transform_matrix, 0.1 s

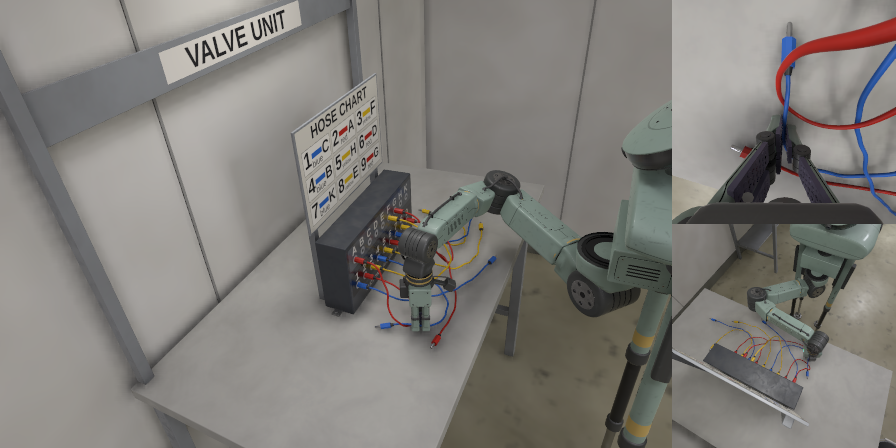R 607 140 21, 0 0 -100, 40 -92 0, 3. Base. Camera 267 990 934, 46 -70 -54, -87 -48 -11
matrix: 0.918 0.396 -0.001 0.607 0.396 -0.918 0.000 0.140 -0.001 0.000 -1.000 0.021; gripper: 0.003
base: 0.000 0.000 0.000

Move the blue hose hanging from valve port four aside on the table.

matrix: 0.915 0.404 -0.001 0.598 0.404 -0.915 0.000 0.139 -0.001 0.000 -1.000 0.037; gripper: 0.000
